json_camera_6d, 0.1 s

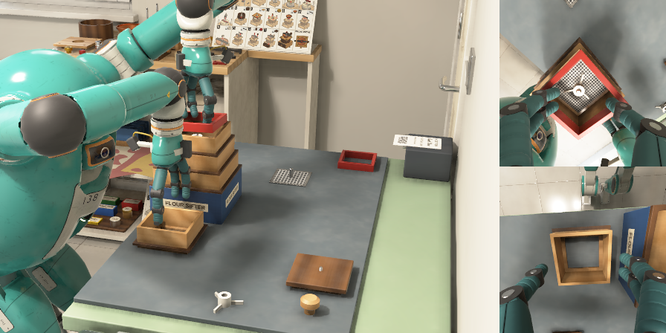R -156 71 1405, -1 93 38, 26 -36 90, 106, tips 0 -61 146, 12 62 147, -12 62 147. L -107 -106 1498, 0 94 34, 49 30 -82, 68, tips 0 43 144, 12 -41 147, -12 -44 146. Base. Camera 688, 1 -93 -38
{"right": {"position": [-0.156, 0.071, 1.405], "rotation": [-0.967, -0.109, 0.232, 0.256, -0.363, 0.896], "gripper": 0.106, "thumb": [0.000, -0.061, 0.146], "index": [0.012, 0.062, 0.147], "middle": [-0.012, 0.062, 0.147]}, "left": {"position": [-0.107, -0.106, 1.498], "rotation": [0.872, -0.171, 0.458, 0.489, 0.298, -0.820], "gripper": 0.068, "thumb": [0.000, 0.043, 0.144], "index": [0.012, -0.041, 0.147], "middle": [-0.012, -0.044, 0.146]}, "base": [0.000, 0.000, 0.000]}

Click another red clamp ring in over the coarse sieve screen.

{"right": {"position": [-0.156, 0.086, 1.410], "rotation": [-0.968, -0.105, 0.229, 0.252, -0.365, 0.896], "gripper": 0.119, "thumb": [0.000, -0.069, 0.145], "index": [0.012, 0.066, 0.147], "middle": [-0.012, 0.067, 0.146]}, "left": {"position": [-0.109, -0.105, 1.501], "rotation": [0.872, -0.171, 0.459, 0.489, 0.299, -0.819], "gripper": 0.109, "thumb": [0.000, 0.066, 0.142], "index": [0.012, -0.061, 0.145], "middle": [-0.012, -0.060, 0.145]}, "base": [0.000, 0.000, 0.000]}
